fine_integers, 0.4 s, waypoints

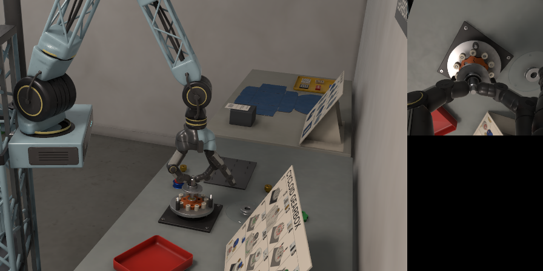R 498 -149 117, 1 0 -100, 99 13 1, 10, tips 0 -21 158, 30 111 168, 0 13 160, -30 111 168. Camera 334 -1448 792, 13 92 -37, 99 -12 5
49784,-14873,11687,20724,23536,60,1012,0,-2079,15754,3034,11102,16775,0,1264,15990,-3035,11098,16785

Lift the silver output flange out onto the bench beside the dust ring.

51508,-9048,13687,22491,21961,25,0,0,-1304,15361,3034,9889,17515,0,105,15310,-3034,9876,17530
